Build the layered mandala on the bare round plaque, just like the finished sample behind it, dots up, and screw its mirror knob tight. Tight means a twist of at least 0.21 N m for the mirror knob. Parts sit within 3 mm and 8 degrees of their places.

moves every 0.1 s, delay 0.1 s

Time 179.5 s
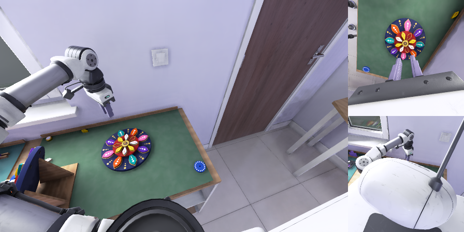C545 R429601355500600500421500561024e408549267

R499501500
hold
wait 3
B500502500
B500506500
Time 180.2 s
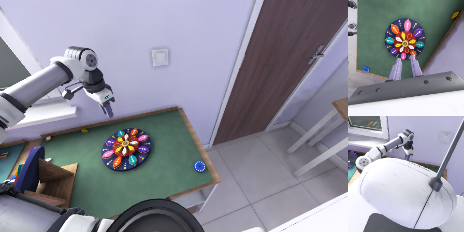C545 R429602355500600500421500561024e408550267

B500511500
B501515500
B501519500
B501522501
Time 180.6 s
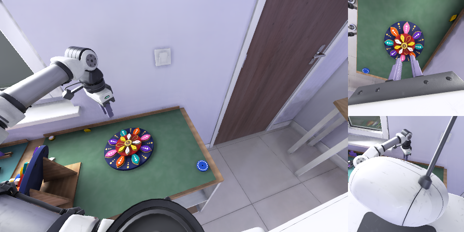C545 R429602355500600500421500561024e409550268

B501526501
B501530501
R500500500 B501534500
B501537500
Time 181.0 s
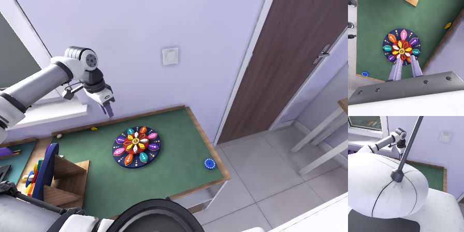C545 R429602355500600500421500561024e410550268

B501539500
B502542501
B502544501
B502546501
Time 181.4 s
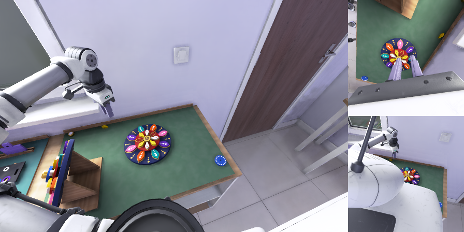C545 R429602355500600500421500561024e410550268

B501547501
B502547501
B502548501
B502548500
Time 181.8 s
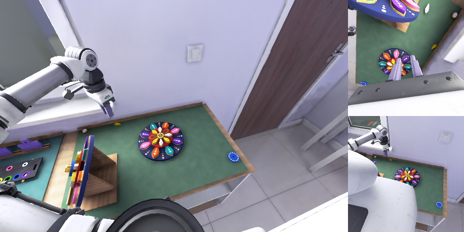C545 R429602355500600500421500561024e410550268

B501548500
B502548501
B502547501
B502545501
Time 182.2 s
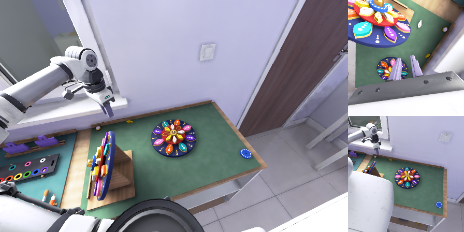C545 R429601355500600500421500561024e410550268

B501543500
B501541501
B501538501
B502535501
